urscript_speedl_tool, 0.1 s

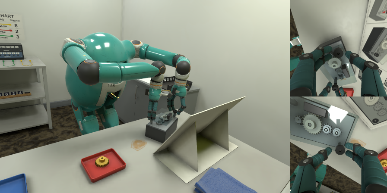R 72 395 790, 0 100 -1, -16 -1 -99, 34, tips 0 -26 145, 12 24 147, -12 25 147. L 202 395 871, -2 100 0, 57 1 -82, 34, tips 0 26 145, 12 -25 147, -12 -25 147. Base. Camera 519, 3 35 93, 100 -9 0

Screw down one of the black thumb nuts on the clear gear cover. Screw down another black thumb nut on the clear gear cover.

speedl(in_tool([-0.006, 0.000, 0.003, 0.02, 0.01, -2.20]), a=5) # right
rq_move(187) # right
set_thumb([0.000, 0.000, 0.000]) # right
set_index([0.000, 0.000, 0.000]) # right
set_middle([0.000, 0.000, 0.000]) # right
speedl(in_tool([0.015, 0.000, 0.000, -0.01, 0.00, -2.12]), a=5) # left
rq_move(187) # left
set_thumb([0.000, 0.000, 0.000]) # left
set_index([0.000, 0.000, 0.000]) # left
set_middle([0.000, 0.000, 0.000]) # left
set_base([0.000, 0.000, 0.00])
